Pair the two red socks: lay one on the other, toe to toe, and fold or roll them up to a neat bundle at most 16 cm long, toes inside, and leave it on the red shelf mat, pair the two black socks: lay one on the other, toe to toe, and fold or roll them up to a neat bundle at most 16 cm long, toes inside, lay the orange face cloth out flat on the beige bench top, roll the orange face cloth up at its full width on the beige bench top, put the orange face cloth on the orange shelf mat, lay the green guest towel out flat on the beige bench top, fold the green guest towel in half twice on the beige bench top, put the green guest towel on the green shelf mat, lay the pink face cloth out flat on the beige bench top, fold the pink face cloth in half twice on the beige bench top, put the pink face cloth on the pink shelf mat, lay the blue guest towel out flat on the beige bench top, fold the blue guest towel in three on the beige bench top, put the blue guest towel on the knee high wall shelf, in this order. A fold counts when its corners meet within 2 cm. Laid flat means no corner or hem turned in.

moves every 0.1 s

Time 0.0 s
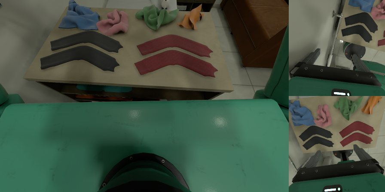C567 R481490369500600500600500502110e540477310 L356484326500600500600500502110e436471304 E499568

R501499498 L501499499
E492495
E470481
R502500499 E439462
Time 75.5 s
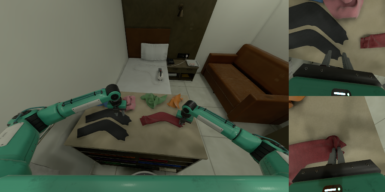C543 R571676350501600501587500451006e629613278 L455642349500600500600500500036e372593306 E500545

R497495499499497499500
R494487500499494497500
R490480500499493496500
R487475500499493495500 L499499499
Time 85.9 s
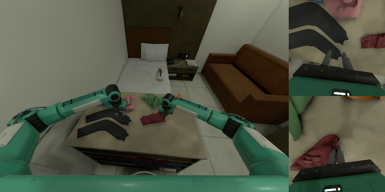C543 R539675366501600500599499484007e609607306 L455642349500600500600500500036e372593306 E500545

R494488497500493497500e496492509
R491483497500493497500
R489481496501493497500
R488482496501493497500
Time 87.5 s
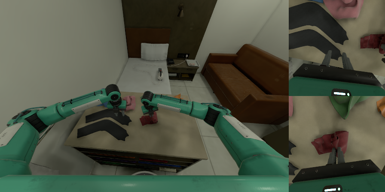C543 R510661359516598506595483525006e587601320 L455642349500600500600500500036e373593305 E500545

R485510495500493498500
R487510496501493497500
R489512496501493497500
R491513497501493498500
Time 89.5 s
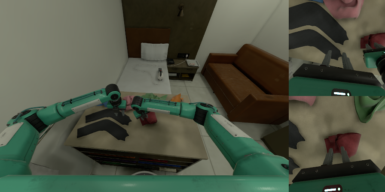C543 R499664356521597511587476542026e575602323 L455641349500600500600500500036e373593305 E500545

R505484500499505504500
R509480502497509508521
R513476504496510510500e523494497
R515475504496511511512e525493497
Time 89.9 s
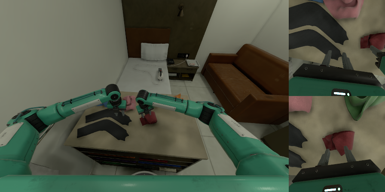C543 R502656358511599504594488532058e582601322 L455642349500600500600500500036e373593305 E500545

R516474504497511511500
R515476504497510509500
R510484503498506506500
hold
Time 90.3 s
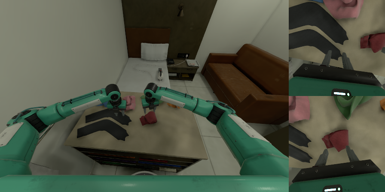C543 R507648360500600500598500521060e591599320 L455641349500600500600500500036e372593305 E500545

hold
hold
hold
E498500
E486496
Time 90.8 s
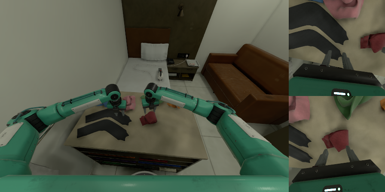C543 R507648360500600500598500521060e592599320 L455641349500600500600500500036e373593305 E500545

E462489
E431480
E400471
E374463
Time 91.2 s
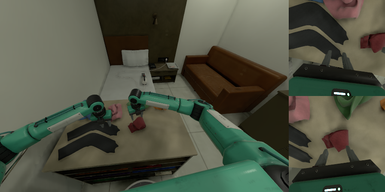C539 R476649357500600500590500544060e568600339 L428643334500600500597500524036e359594272 E486541

E354458
E343455
E341454
E348456
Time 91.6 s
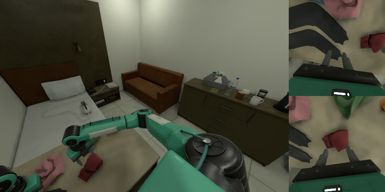C528 R404653317500600500545500589060e488604358 L380646269500600500563500578036e362598178 E449530

E364460
E388467
E418476
E452486
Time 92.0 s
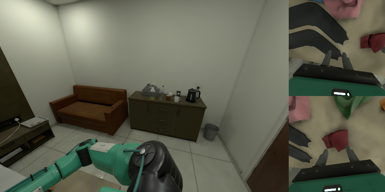C519 R373656257500600500494500600060e424607335 L376650204500600500515500599036e406601116 E419521

hold
hold
hold
hold
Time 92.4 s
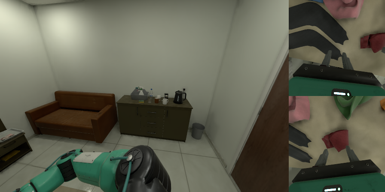C518 R371657247500600500486500599060e416608329 L378650194500600500507500600036e415602109 E414520

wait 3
E509500
E524501
E546503
E569504
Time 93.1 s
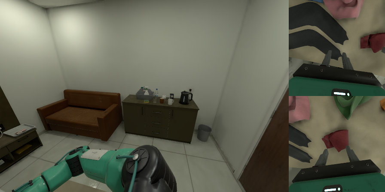C518 R373656258500600500495500600060e425608335 L375650204500600500516500599036e406602117 E419520

E591506
E612507
E631508
E648508
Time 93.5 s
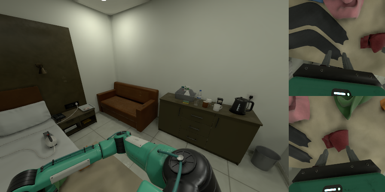C520 R398656309500600500538500592060e478607356 L377650259500600500557500582036e366601167 E444522

E662509
E672510
E680511
E684511
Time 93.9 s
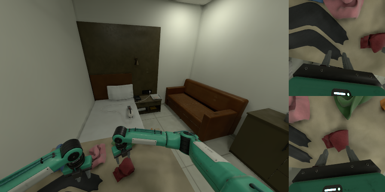C523 R476655354500600500590500544060e568606336 L428649331500600500597500524036e359600269 E486524

E685511
E683510
E677510
E668510
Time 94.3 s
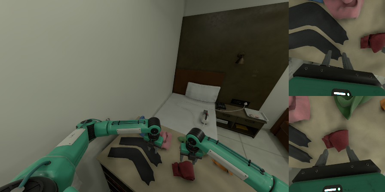C525 R573654331500600500594500466060e623605253 L522648350500600500585500447036e430599356 E532527

E655509
E639508
E621507
E601506
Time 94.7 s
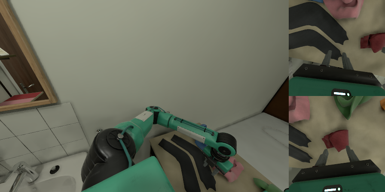C527 R619653267500600500556500417060e613604174 L589647311500600500537500407036e518598372 E568529

E580505
E556503
E533502
hold
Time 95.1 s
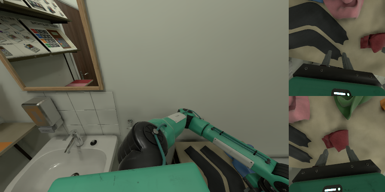C528 R624653231500600500529500404060e593604143 L609646282500600500509500400036e558598360 E585530

hold
hold
hold
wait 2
E498500
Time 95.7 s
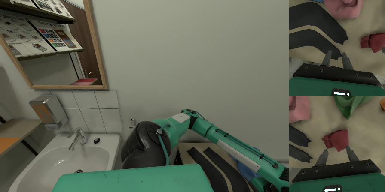C528 R624653228500600500527500404060e591604141 L610646279500600500507500400036e561598358 E586530

E486502
E462505
E431509
E400514
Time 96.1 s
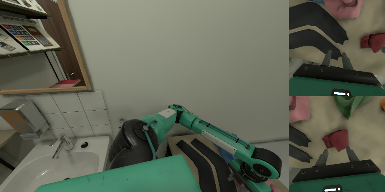C530 R623652251500600500545500410060e605604160 L599646299500600500525500403036e536598368 E576531

E374518
E354520
E343522
E341522
